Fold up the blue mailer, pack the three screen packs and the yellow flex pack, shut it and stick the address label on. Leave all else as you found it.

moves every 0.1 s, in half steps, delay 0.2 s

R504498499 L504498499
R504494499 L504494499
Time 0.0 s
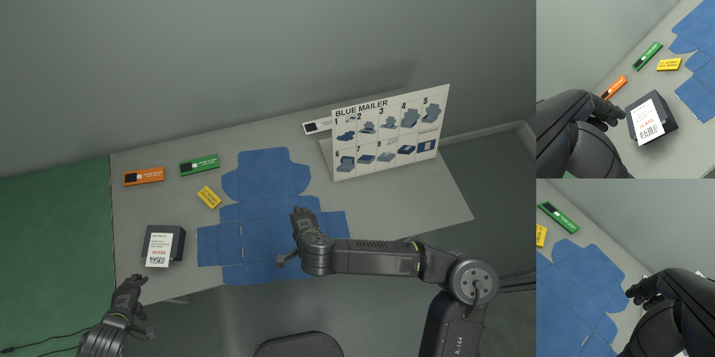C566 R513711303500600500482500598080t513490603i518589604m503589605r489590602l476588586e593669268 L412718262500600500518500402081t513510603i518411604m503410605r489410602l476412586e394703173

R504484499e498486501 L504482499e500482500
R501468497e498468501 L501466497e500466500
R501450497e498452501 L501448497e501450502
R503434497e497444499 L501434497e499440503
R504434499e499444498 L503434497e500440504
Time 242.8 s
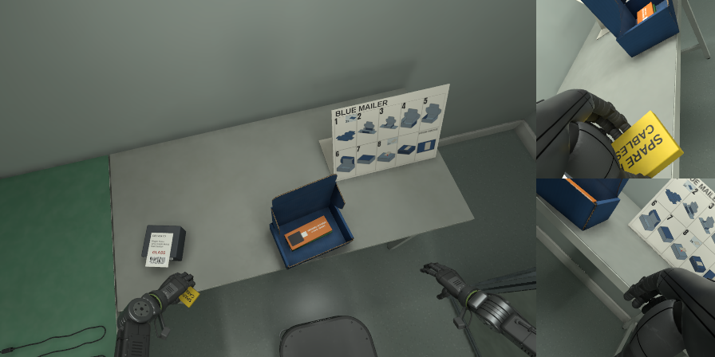C566 R620766274489599505460491591076t513495605i518584605m504584605r490584602l477583588e672688198 L428758268501600501439502421044t512492605i517436605m503435605r489435602l477440592e434680190

hold
L547498516502492499500
L595498529502482499500
L635498541504474499500
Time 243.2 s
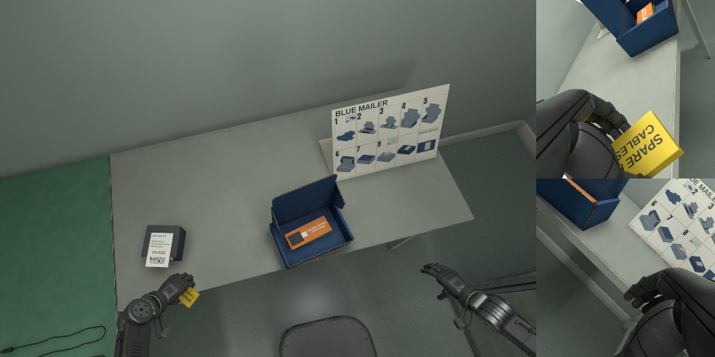C566 R620766274489599505460491591076t513495605i518584605m504584605r490584602l477583588e672688198 L429758269501600502439502420044t512492605i517436605m503435605r489435602l477440592e434680190

L650498546504472499500
L656496550506472498500
L656496552505474496500
L656496552507474495500
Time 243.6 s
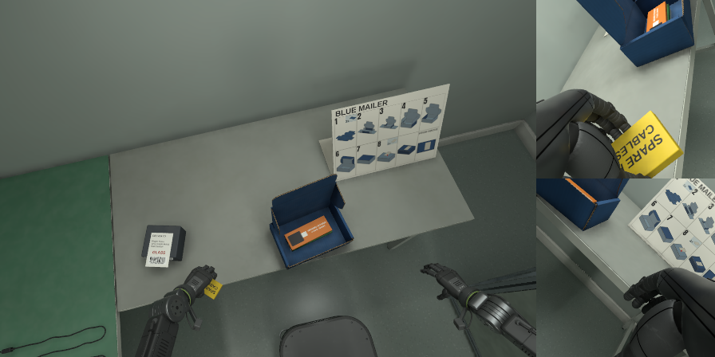C566 R620766274489599505460491591076t513495605i518584605m504584605r490584602l477583588e672688198 L451758276500600502452502412044t512492605i517436605m503435605r489435602l477440592e434679191

L654496551507472497500e563610512
L653494553508468499500
L649494555506464500500
L647494555506460500500
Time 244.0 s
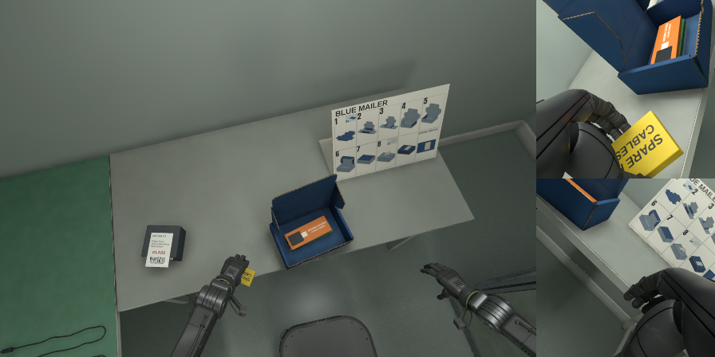C566 R620766274489599505460491591076t513495605i518584605m504584605r490584602l477583588e672688198 L477758284502600505465505406044t512492605i517436605m503435605r489435602l477440592e443695194

L647492555506458500500
L649492555506456500500
L648494557504456500500
L638498565503454501500
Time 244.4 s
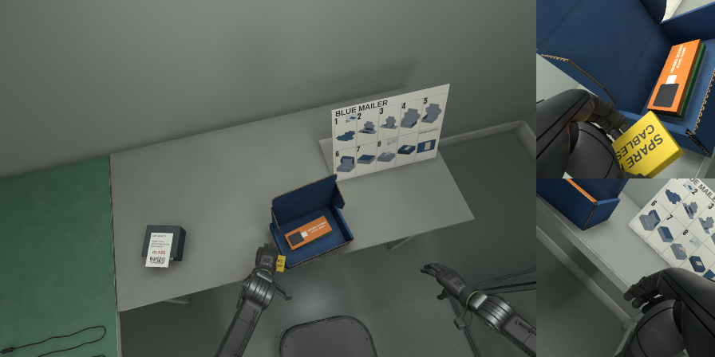C566 R620766274489599505460491591076t513495605i518584605m504584605r490584602l477583588e672688198 L504757295501600509491509401044t512492605i517436605m503435605r489435602l477440592e465716200

L626504579500450500500
L601510602496444500500
L577520618491444499500e646492627
L545544603488458498500e601478613
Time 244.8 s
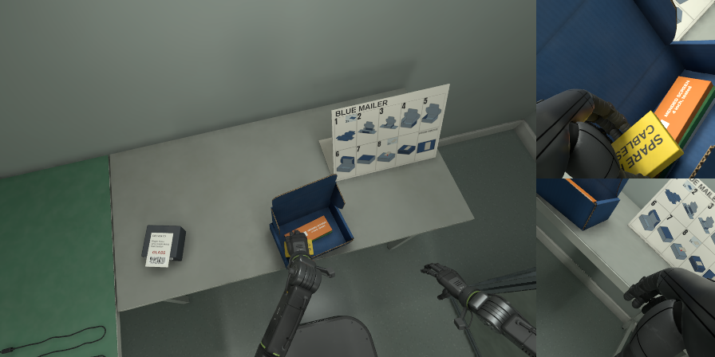C566 R621766274488599505460491591076t513495605i518584605m504584605r490584602l477583588e672688198 L523758309499600508520508402044t512492605i517436605m503435605r489435602l477440592e493725212

L520570572488476498500e547476585
L503582535e506482552
L494578511e491490527
L493554499
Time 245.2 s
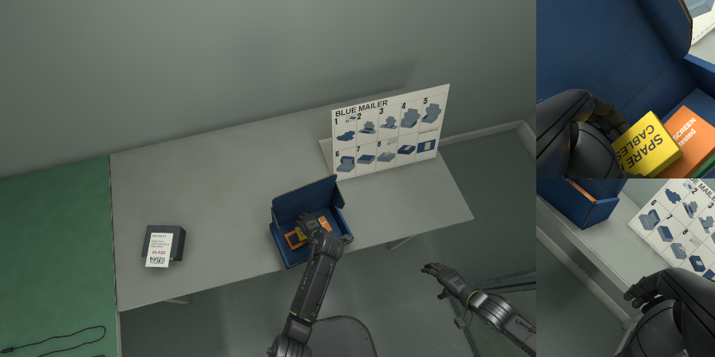C566 R621766275488599505460491591076t513495605i518584605m504584605r490584602l477583588e672688198 L528767321499600502534502406044t512492605i517436605m503435605r489435602l477440592e505722228

L494530496
hold
hold
hold
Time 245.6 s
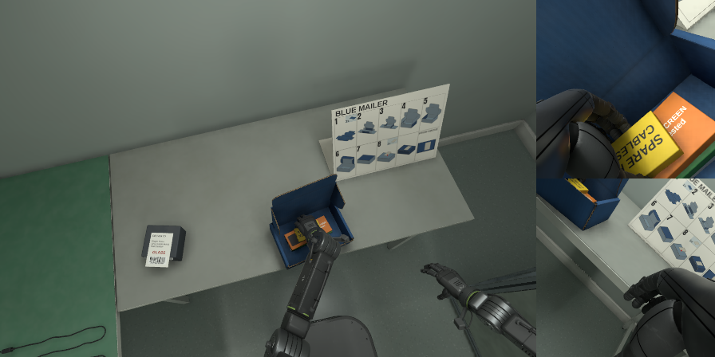C566 R621766274488599505460491591076t513495605i518584605m504584605r490584602l477583588e672688198 L528774321499600502534502406044t512492605i517436605m503435605r489435602l477440592e504721229

hold
R468480532501498504500t500505500i499493500m500495500r500495500l500497501 Lt500484498i500509499m500505499r500502500
R437462568502498506500t500510500i499488500m500489500r500490500l500492503 Lt499500500i500501500m500501500r500501500
R412450598503498507500t500511500i500487500m500488500r500489500 L499502498t500501500i500499500m500499500r500499500l500499500
R403444608504498509500t500509499i500495500m500489500r500490500l500492502 Lt500501500i500498500m500498500r500498500l500498500
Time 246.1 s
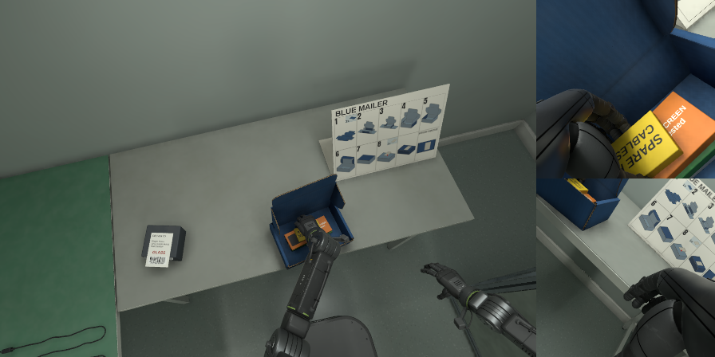C566 R618765277487599505460490591070t513498605i518580605m504582605r490581602l477582589e671691201 L527774321499600501534502406045t512492605i517435605m503435605r489435602l477440592e504721230

R398434601506496509500t500503499i500495500m500495499r500496500l500494501 Lt500501500i500498500m500497500r500497500l500497500
R395424594506496509500t500503500m500497500r500497500 Lt500502500i500497500m500497500r500497500l500496500
R393420588506496509500t500503500i500496500 Lt501506500i500491500m500492500r500491500l500488500
R393418584504496509500t500510500i500494500m500497500 L498492494500502500500t501506500m500492500r500491500l500486499
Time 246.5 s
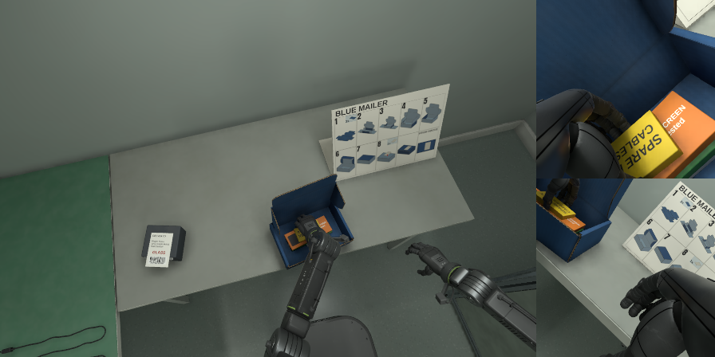C566 R601755296483598507459487590049t513508604i517569605m504569605r490571602l477571592e666702216 L528774321499600501534502406050t511495604i517433605m503432605r489432602l477437592e504721229

R392414575504496509500t500502500i500499500m500499500r500499500 L498460484501510497500l500490499
R390410565504496509500i500501500 L494426468502520495500t501501500
R386404554506498509500i500503500m500501500 L481416443504542488500t500498500e408508447
R385400546506498509500 L469426422504564483500t500497500e366498435
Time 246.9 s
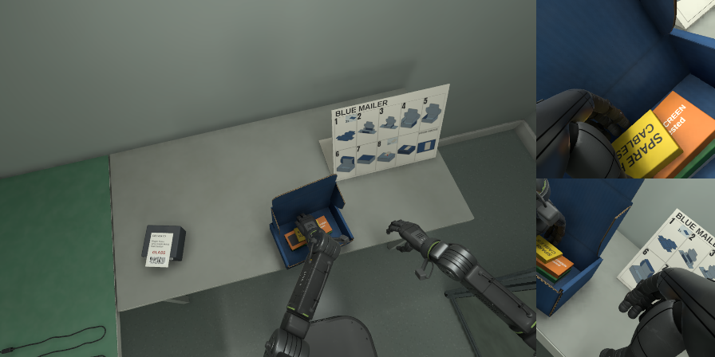C566 R585743308479597508458484589041t513513604i517566605m504568605r490570602l477571592e655711232 L528771320500600502532502405064t512501605i517425605m503425605r489424602l477424591e501722227

R383398536506498510500t500499500 L460440406504580479500e338480429
R382398528504496511500 L452450401506586478500
R382398517504496511500 L438464409511588485500
R380398512505496513500 L421478420517590493500
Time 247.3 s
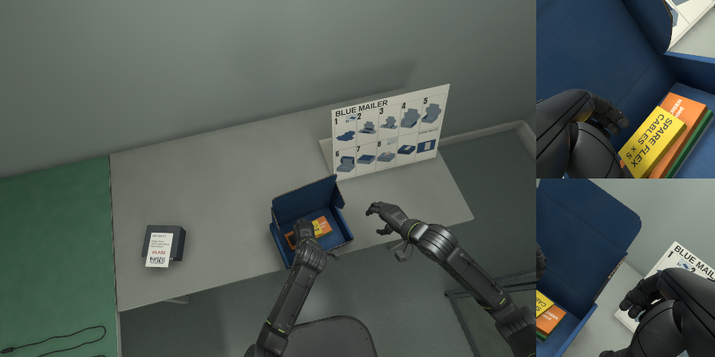C566 R567727316474596510458479588045t513511604i517568605m504568605r490569602l477571592e640716246 L523760308509600503498503400061t512498605i517424605m503424605r489423602l477424591e478721216

R375414522505494513500 L407490429522590500500
R371434539507494512500 L399498437524586501500
R370454552507494512500e393478566 L409510455527578493500e402406486
R372466558507496512500e416458575 L421522475531570481500
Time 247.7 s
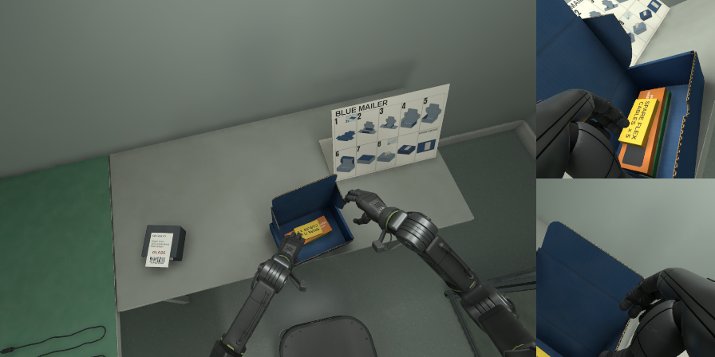C566 R546712320467594512457474587045t513511604i517568605m504569605r490569602l477571592e622715259 L511756295514599506449512415061t512498605i517424605m503424605r489423602l477424591e453706209

R372474562505496513500e438436587 L438534497538564470500
R373482566505496513500e449418594 L452540510540560460500
R407488552504498511500e464430572 L472530511535546464500
R448494532e480458542
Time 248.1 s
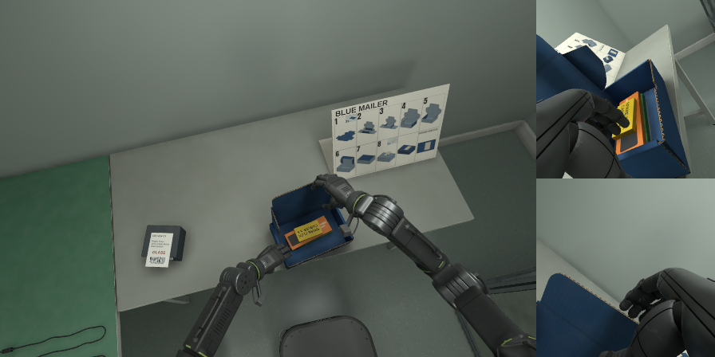C566 R524706329461591513456469585045t513510604i517568605m504569605r490569602l477571592e609706273 L499761291527595514422530445061t512498605i517424605m503424605r489423602l477424591e449703208

L496502501511510489500
hold
hold
hold
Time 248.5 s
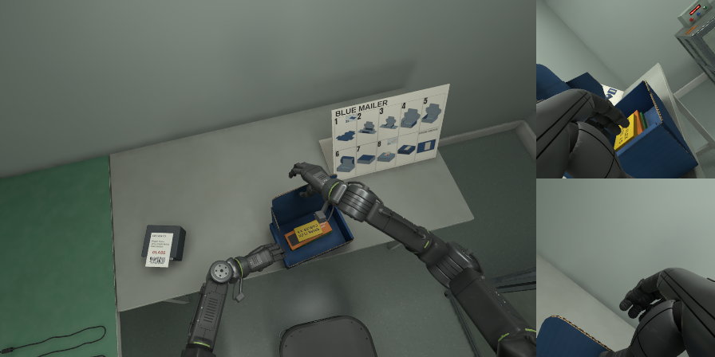C566 R514705335458590514457467584045t513510604i517568605m504569605r490569602l477571592e607701278 L497763293543588520420547463061t512498605i517424605m503424605r489423602l477424591e454707210

R503500501
hold
L504500500
hold
